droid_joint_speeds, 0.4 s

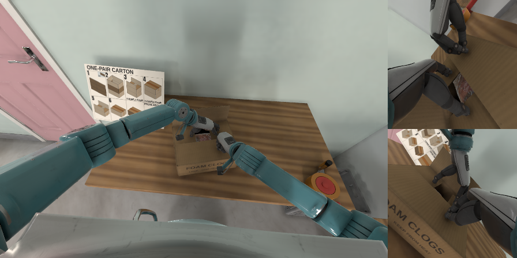R joints 19 27 -53 103 -3 -52 45, 438 -84 927, 20 6 -98, 92 32 21, 0, tips 15 49 122, 22 46 124, 7 49 124. L joints 53 10 -73 57 72 -42 -47, 512 -9 918, 17 3 -98, -19 98 0, 96, tips 16 7 123, 21 -106 124, 5 -107 125. Torso joints 476. Base. Head 4 54. Camera 97 5 1524, 59 4 -81, 7 -100 0

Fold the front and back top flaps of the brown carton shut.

[0.00, 0.01, 0.00, -0.01, 0.01, 0.04, 0.00, 1.00, 0.000, 0.000, 0.000, 0.000, 0.000, 0.000, 0.000, 0.000, 0.000, 0.21, 0.30, 0.03, 0.89, -0.60, -0.55, 1.37, 0.00, -0.004, 0.012, 0.000, 0.000, 0.000, 0.000, -0.003, 0.003, 0.000, 0.000, 0.000, 0.000, 0.000, 0.00, 0.00]
